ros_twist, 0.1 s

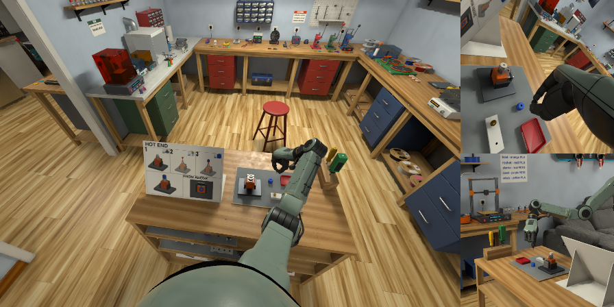R 656 -363 147, 0 1 -100, 91 41 0, 1, tips 20 43 148, 22 71 150, 8 54 75, -13 52 68. Base. Camera 110 -15 865, 69 -12 -71, -17 -98 0

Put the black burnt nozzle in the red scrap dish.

twist: {linear: {x: 0.004, y: -0.077, z: -0.039}, angular: {x: -0.02, y: 0.02, z: -0.65}}
gripper: {position: 0.000}
thumb: {thumb_x: 0.000, thumb_y: 0.000, thumb_z: 0.000}
index: {index_x: 0.000, index_y: 0.000, index_z: 0.000}
middle: {middle_x: 0.000, middle_y: 0.000, middle_z: 0.000}
ring: {ring_x: 0.000, ring_y: 0.000, ring_z: 0.000}
cmd_vel: {linear: {x: 0.000, y: 0.000}, angular: {z: 0.00}}
